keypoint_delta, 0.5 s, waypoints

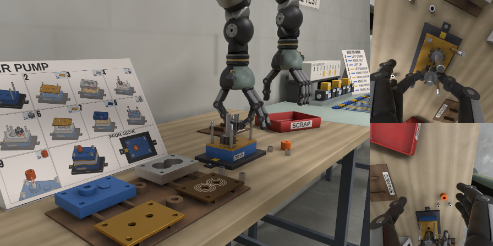R 308 144 1025, 0 100 0, 74 0 -67, 103, tips 0 -61 145, 23 59 147, 0 59 147, -23 59 147. L 136 185 879, 0 100 0, -91 0 41, 28, tips 0 23 143, 23 -78 145, 0 -23 146, -23 -81 144. Base. Camera 287, 0 21 98, 100 1 0

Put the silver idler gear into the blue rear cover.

R500500500496500502504500498t500500500i500500500m500500500r500500500 L498513504520500490493498503t500474487i500500500m500541477r500499500 B500499500
